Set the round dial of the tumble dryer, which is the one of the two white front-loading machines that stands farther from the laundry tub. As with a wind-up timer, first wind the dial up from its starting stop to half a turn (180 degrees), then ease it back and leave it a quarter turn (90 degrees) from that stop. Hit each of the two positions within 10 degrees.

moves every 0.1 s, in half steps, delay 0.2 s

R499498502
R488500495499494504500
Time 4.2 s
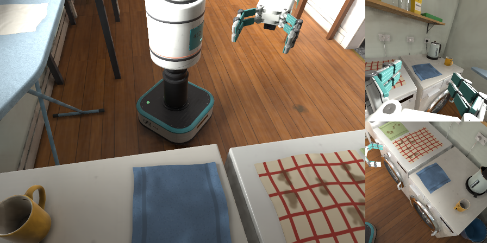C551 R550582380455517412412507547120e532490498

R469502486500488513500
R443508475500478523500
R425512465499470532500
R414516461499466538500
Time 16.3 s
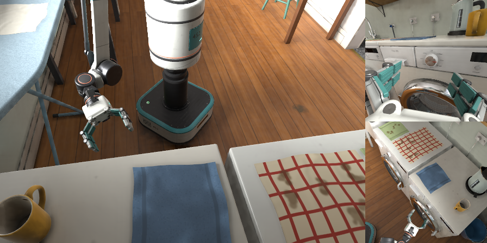C551 R447661360550513414415529455120e443559456

hold
hold
hold
hold
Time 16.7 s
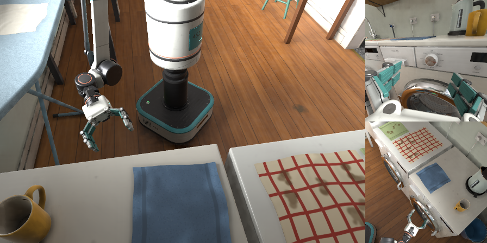C551 R447661360550513414415528455120e443559456

done
